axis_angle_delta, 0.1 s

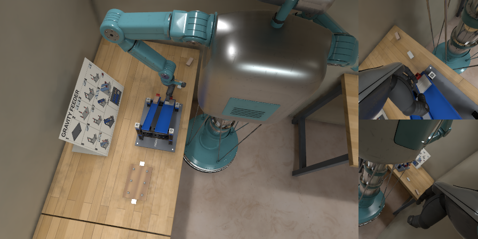R 303 -141 313, 0 0 -100, -14 99 0, 21, tips 15 22 125, 15 73 125, 6 43 74. L -16 321 151, -59 5 -81, -80 9 59, 19, tips 17 -23 106, 17 -71 108, 6 -43 74. Base. Camera -559 245 1282, 36 1 -93, 14 -99 5

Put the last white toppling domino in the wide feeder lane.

right position: 0.0 0.0 0.0; gripper: 2.2; thumb: 0.0 0.0 0.0; index: 0.0 0.0 0.0; middle: 0.0 0.0 0.0
left position: 1.6 -0.2 -0.1; rotation: -0.31 -0.23 -0.92 7.6; gripper: 1.9; thumb: 0.0 0.0 0.0; index: 0.0 0.0 0.0; middle: 0.0 0.0 0.0
base: 0.0 0.0 0.0
